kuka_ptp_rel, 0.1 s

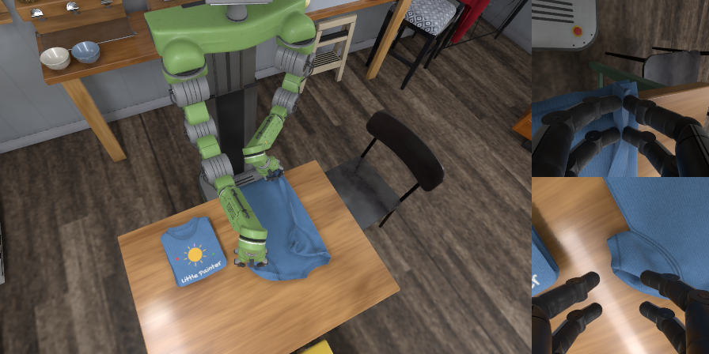R joints 0 20 47 43 55 -141 -11, 607 -200 91, 0 0 -100, 42 91 0, 40, tips 18 -28 147, 18 28 147, -18 28 147, -18 -28 147. L joints -50 -50 89 58 51 -159 24, 282 71 27, 0 46 -89, 0 89 46, 0, tips 18 9 145, 18 -7 143, -18 -7 143, -18 9 145. Torso joints 642. Base. Camera 863 -344 1205, -43 27 -86, 44 90 6

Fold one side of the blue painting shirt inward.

R: GRIP(39.4)
L: PTP_REL {A1 1.05, A2 -0.76, A3 -1.18, A4 3.17, A5 -0.08, A6 1.41, A7 -2.08}
L: SET_thumb({thumb_x 0.0, thumb_y 3.5, thumb_z 2.0})
L: SET_index({index_x 0.0, index_y -4.0, index_z 3.0})
L: SET_middle({middle_x 0.0, middle_y -4.5, middle_z 3.0})
L: SET_ring({ring_x 0.0, ring_y 4.5, ring_z 3.5})
